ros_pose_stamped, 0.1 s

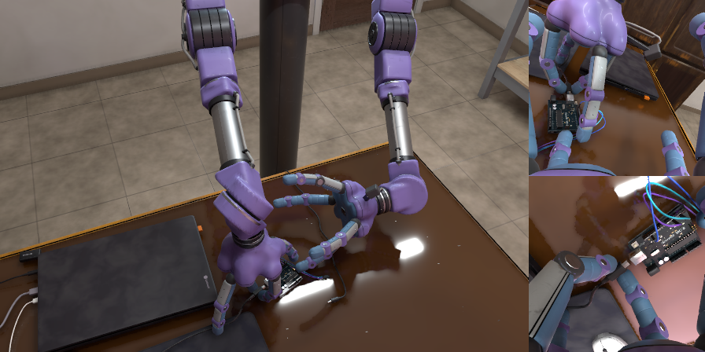R 782 -234 21, 7 8 -99, 81 57 10, 7, tips 0 -13 178, 116 0 177, 1 13 178, -116 0 177. L 697 -132 113, 13 -99 -3, -37 -8 93, 195, tips 0 110 179, 110 0 179, 0 -110 178, -110 0 179. Camera 1271 -327 904, -67 14 -73, 20 98 1
right_pose: {position: {x: 0.7820, y: -0.2343, z: 0.0210}, orientation: {x: 0.461, y: 0.886, z: 0.051, w: 0.014}}
right_gripper: {position: 0.0065}
right_thumb: {thumb_x: 0.0000, thumb_y: -0.0135, thumb_z: 0.1784}
right_index: {index_x: 0.1156, index_y: 0.0000, index_z: 0.1769}
right_middle: {middle_x: 0.0006, middle_y: 0.0126, middle_z: 0.1783}
right_ring: {ring_x: -0.1158, ring_y: -0.0002, ring_z: 0.1767}
left_pose: {position: {x: 0.6967, y: -0.1323, z: 0.1129}, orientation: {x: 0.712, y: -0.092, z: 0.177, w: 0.673}}
left_gripper: {position: 0.1954}
left_thumb: {thumb_x: 0.0000, thumb_y: 0.1097, thumb_z: 0.1789}
left_index: {index_x: 0.1098, index_y: 0.0000, index_z: 0.1788}
left_middle: {middle_x: 0.0003, middle_y: -0.1095, middle_z: 0.1784}
left_ring: {ring_x: -0.1098, ring_y: 0.0000, ring_z: 0.1788}

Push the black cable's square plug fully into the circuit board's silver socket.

right_pose: {position: {x: 0.7819, y: -0.2344, z: 0.0211}, orientation: {x: 0.461, y: 0.886, z: 0.051, w: 0.014}}
right_gripper: {position: 0.0000}
right_thumb: {thumb_x: 0.0000, thumb_y: 0.0016, thumb_z: 0.1694}
right_index: {index_x: 0.1161, index_y: 0.0000, index_z: 0.1767}
right_middle: {middle_x: -0.0004, middle_y: -0.0095, middle_z: 0.1640}
right_ring: {ring_x: -0.1156, ring_y: -0.0001, ring_z: 0.1768}
left_pose: {position: {x: 0.6966, y: -0.1322, z: 0.1130}, orientation: {x: 0.712, y: -0.092, z: 0.177, w: 0.673}}
left_thumb: {thumb_x: 0.0000, thumb_y: 0.1098, thumb_z: 0.1788}
left_index: {index_x: 0.1099, index_y: 0.0000, index_z: 0.1788}
left_middle: {middle_x: 0.0004, middle_y: -0.1094, middle_z: 0.1785}
left_ring: {ring_x: -0.1099, ring_y: 0.0000, ring_z: 0.1788}
